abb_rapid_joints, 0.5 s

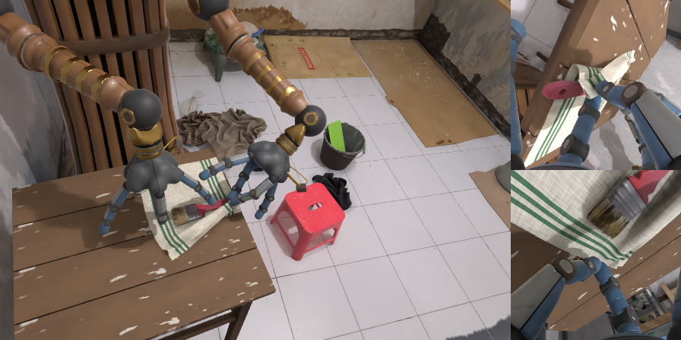R joints -19 -8 -19 96 -15 -73 40, 472 23 771, 33 0 -94, 94 0 33, 0, tips 0 -4 177, 130 0 169, 0 8 180, -130 0 169. L joints -4 -7 29 80 55 -88 136, 469 218 767, 21 -76 -61, 94 -1 34, 0, tips 0 13 181, 115 0 177, -1 -4 181, -116 0 177. Torso joints 563. Camera 934 -37 1540, -53 34 -77, 38 91 15
T_ROB_R: MoveAbsJ [-19.4,-7.7,-19.0,95.5,-14.9,-73.0,40.3], vmax, fine, tool0;
T_ROB_R: g_MoveTo 0.0;
T_ROB_R: Set_thumb [0.0,-3.5,177.5];
T_ROB_R: Set_index [130.4,-0.1,169.3];
T_ROB_R: Set_middle [-0.1,7.6,179.7];
T_ROB_R: Set_ring [-130.5,0.2,169.3];
T_ROB_L: MoveAbsJ [-3.5,-7.2,28.6,80.4,54.9,-88.2,135.9], vmax, fine, tool0;
T_ROB_L: g_MoveTo 0.0;
T_ROB_L: Set_thumb [0.0,13.3,181.4];
T_ROB_L: Set_index [115.1,-0.2,177.3];
T_ROB_L: Set_middle [-1.1,-4.2,181.1];
T_ROB_L: Set_ring [-115.5,-0.4,177.4];
Set_torso [563.3];

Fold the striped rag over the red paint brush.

T_ROB_R: MoveAbsJ [-20.4,-11.0,-19.9,96.0,-20.6,-67.3,44.2], vmax, fine, tool0;
T_ROB_R: Set_thumb [0.0,8.8,169.6];
T_ROB_R: Set_index [126.5,-0.1,171.7];
T_ROB_R: Set_middle [-0.1,-16.4,163.7];
T_ROB_R: Set_ring [-126.7,0.2,171.3];
T_ROB_L: MoveAbsJ [-2.9,-9.9,28.0,80.4,58.8,-85.0,130.6], vmax, fine, tool0;
T_ROB_L: g_MoveTo 0.3;
T_ROB_L: Set_thumb [0.0,-4.0,171.7];
T_ROB_L: Set_index [115.1,-0.2,176.8];
T_ROB_L: Set_middle [-0.1,16.8,169.1];
T_ROB_L: Set_ring [-115.4,-0.4,177.5];
